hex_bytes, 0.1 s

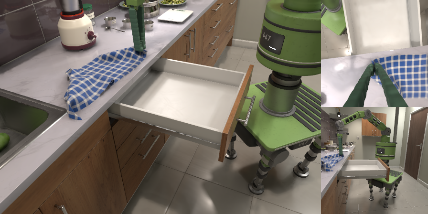R -114 490 1105, 0 100 0, -43 0 -90, 2. Camera 1440, -2 61 79, 100 4 0

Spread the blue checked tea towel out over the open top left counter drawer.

7F87F486A7EE7FE801B70
